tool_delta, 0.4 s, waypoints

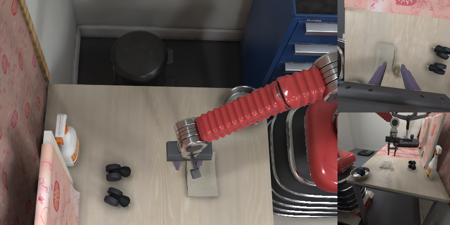R 135 1670 504, 5 100 0, -100 5 -3, 51. Camera 1800, 4 93 38, 100 -5 0

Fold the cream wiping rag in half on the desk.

R499504482495500500520
